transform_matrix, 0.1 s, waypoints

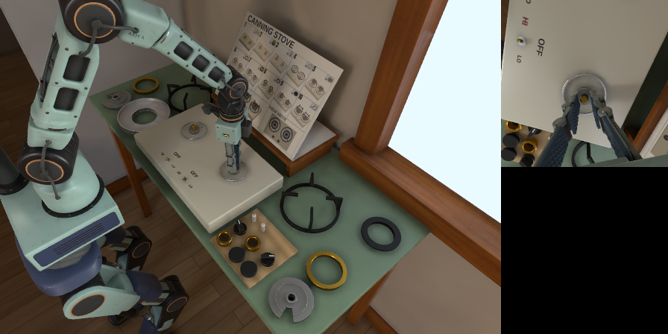R 445 -117 99, 0 0 -100, 84 54 0, 22. Base. Camera 28 -707 895, 42 51 -75, 78 -62 1
matrix: -0.544 0.839 -0.001 0.445 0.839 0.544 -0.003 -0.117 -0.003 -0.002 -1.000 0.099; gripper: 0.022
base: 0.000 0.000 0.000

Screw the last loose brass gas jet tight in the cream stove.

matrix: -0.870 0.493 0.001 0.444 0.493 0.870 -0.003 -0.117 -0.002 -0.002 -1.000 0.098
